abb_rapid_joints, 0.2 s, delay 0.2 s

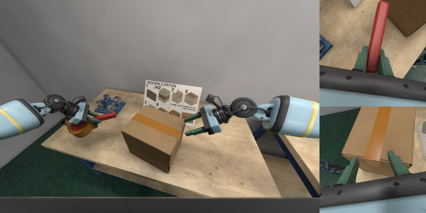R joints 100 60 -101 117 -56 36 -50, 408 -121 1062, 7 80 -59, 100 -10 -1, 64. L joints 82 64 -83 81 -62 55 -75, 531 355 971, 26 -58 -77, -96 -24 -14, 22. Torso joints 506. Base. Head 0 41. Camera 114 0 1438, 75 0 -66, 0 -100 0
T_ROB_R: MoveAbsJ [100.2,60.4,-101.1,117.4,-56.2,36.2,-49.7], vmax, fine, tool0;
T_ROB_R: g_MoveTo 64.0;
T_ROB_L: MoveAbsJ [81.8,63.8,-83.4,81.2,-61.6,55.4,-75.5], vmax, fine, tool0;
T_ROB_L: g_MoveTo 21.9;
Set_torso [505.5];
Set_base [0.0,0.0,0.0];
Set_head [0.1,41.4];

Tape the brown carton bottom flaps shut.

T_ROB_R: MoveAbsJ [102.8,65.1,-108.1,125.1,-64.8,24.6,-39.2], vmax, fine, tool0;
T_ROB_L: MoveAbsJ [82.9,58.6,-87.8,71.4,-62.0,66.9,-91.4], vmax, fine, tool0;
T_ROB_L: g_MoveTo 0.0;
Set_base [0.1,-0.2,0.0];
